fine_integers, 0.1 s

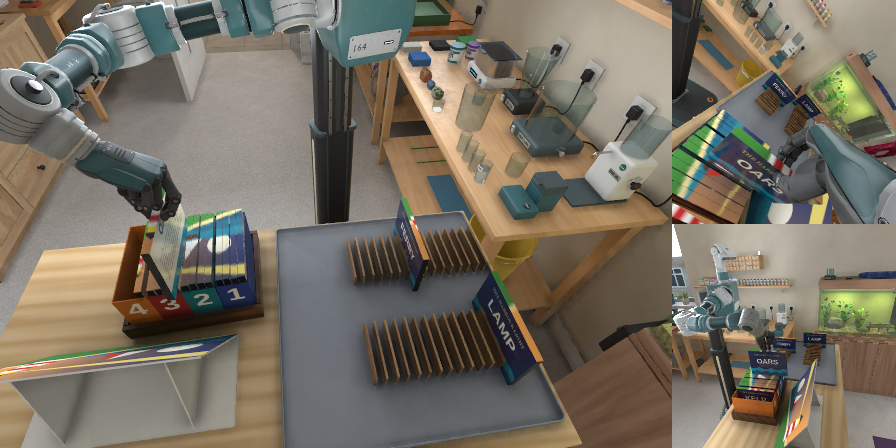R 362 -528 312, 15 -5 -99, 23 97 -1, 9, tips 15 35 123, 23 59 125, 6 59 125, -10 43 56, -22 42 51. Base. Camera 856 -416 757, -60 27 -76, 40 92 1
36196,-52792,31207,3393,29687,-445,865,1493,3549,12337,2347,5930,12485,595,5898,12459,-1044,4263,5574,-2187,4158,5067,0,0,0

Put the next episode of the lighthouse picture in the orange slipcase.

32198,-58532,31226,3255,29700,-551,0,1591,5363,11644,2204,5021,12156,545,4820,11970,-1072,4247,5582,-2143,4157,5061,0,-8,-1
